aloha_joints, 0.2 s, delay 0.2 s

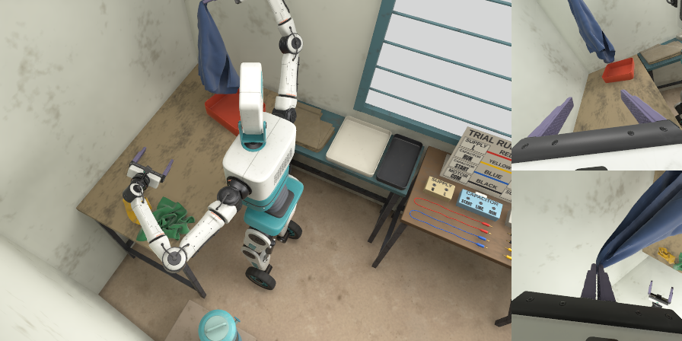R joints -20 131 62 41 145 -83 101, 503 -392 1584, 77 56 -31, -58 39 -72, 4. L joints 87 83 -70 113 -38 55 -72, 444 197 1213, 31 -86 -40, -92 -16 -36, 115. Torso joints 406. Base. Camera -423 773 2596, 28 -44 -85, -88 -48 -4
[1.513, 1.455, -1.219, 1.968, -0.665, 0.967, -1.253, 0.90, -0.340, 2.289, 1.087, 0.723, 2.524, -1.453, 1.755, 0.03, 0.406, 0.000, 0.000, 0.000]

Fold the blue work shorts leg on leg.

[1.480, 1.469, -1.225, 1.934, -0.560, 0.974, -1.272, 0.83, -0.310, 2.254, 1.082, 0.891, 2.522, -1.347, 1.855, 0.00, 0.406, 0.000, 0.000, 0.000]
